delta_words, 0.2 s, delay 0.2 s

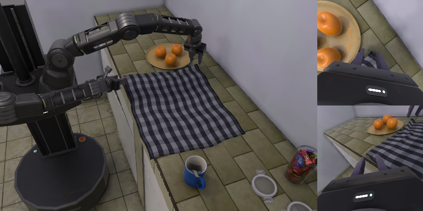R -183 827 1050, 33 44 84, 93 0 -36, 37. L 231 821 1222, 19 93 33, 87 0 -50, 40. Camera 879, 2 70 72, 100 -2 0

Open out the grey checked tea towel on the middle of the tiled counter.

R right 9 down 7 away 42 tipnear 2 ccw 1 tipleft 1 open 4 L right 4 down 10
